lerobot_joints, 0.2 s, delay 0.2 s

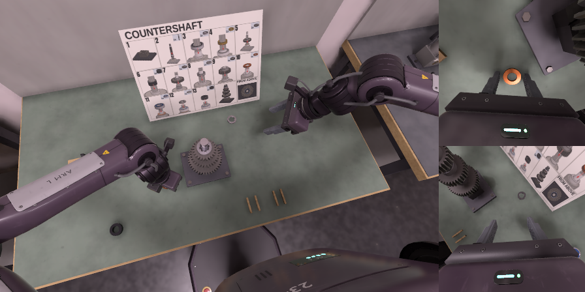R joints 79 67 -88 120 -54 -5 -98, 463 -151 1001, 27 43 -86, 85 -53 0, 66. L joints 78 50 -107 110 -68 -16 -70, 391 201 862, 0 0 -100, -61 -79 0, 52. Torso joints 802. Base. Camera 222 103 1577, 33 -13 -94, -26 -96 5
{"right_j1.pos": 78.5, "right_j2.pos": 66.6, "right_j3.pos": -88.1, "right_j4.pos": 120.1, "right_j5.pos": -54.4, "right_j6.pos": -4.8, "right_j7.pos": -98.3, "right_grip.pos": 60, "left_j1.pos": 77.8, "left_j2.pos": 49.6, "left_j3.pos": -106.6, "left_j4.pos": 109.6, "left_j5.pos": -67.9, "left_j6.pos": -16.2, "left_j7.pos": -69.7, "left_grip.pos": 47, "t1.pos": 802.4, "forward.pos": 0.0, "left.pos": 0.0, "turn_left.pos": 0.0}

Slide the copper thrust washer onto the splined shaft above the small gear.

{"right_j1.pos": 75.2, "right_j2.pos": 72.0, "right_j3.pos": -88.3, "right_j4.pos": 111.8, "right_j5.pos": -50.4, "right_j6.pos": -2.3, "right_j7.pos": -103.3, "right_grip.pos": 64, "left_j1.pos": 77.7, "left_j2.pos": 49.5, "left_j3.pos": -106.6, "left_j4.pos": 109.5, "left_j5.pos": -67.9, "left_j6.pos": -16.3, "left_j7.pos": -69.7, "left_grip.pos": 47, "t1.pos": 802.3, "forward.pos": 0.1, "left.pos": 0.0, "turn_left.pos": 0.0}
